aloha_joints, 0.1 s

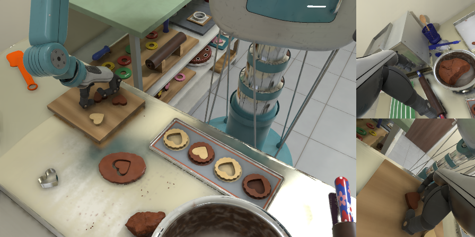R joints 44 63 -76 73 105 -81 -142, 287 -425 13, -1 1 -100, -78 62 1, 29, tips 16 16 107, 16 78 108, 6 43 74. L joints 79 9 -50 100 37 -115 59, 512 38 407, 0 0 -100, -100 0 0, 96, tips 15 12 123, 21 -106 124, 4 -106 125. Torso joints 360. Base. Camera 848 -120 640, -65 -12 -75, -21 98 3
[1.375, 0.163, -0.874, 1.754, 0.643, -2.009, 1.023, 1.00, 0.015, 0.012, 0.123, 0.021, -0.106, 0.124, 0.004, -0.106, 0.125, 0.775, 1.095, -1.331, 1.267, 1.834, -1.413, -2.474, 0.31, 0.016, 0.016, 0.107, 0.016, 0.078, 0.108, 0.006, 0.043, 0.074, 0.360, 0.000, 0.000, 0.000]

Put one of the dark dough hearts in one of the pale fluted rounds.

[1.375, 0.163, -0.874, 1.754, 0.643, -2.009, 1.024, 1.00, 0.015, 0.012, 0.123, 0.021, -0.106, 0.124, 0.004, -0.106, 0.125, 0.777, 1.099, -1.330, 1.276, 1.835, -1.415, -2.468, 0.24, 0.017, 0.021, 0.107, 0.017, 0.074, 0.108, 0.006, 0.043, 0.073, 0.360, 0.000, 0.000, 0.000]
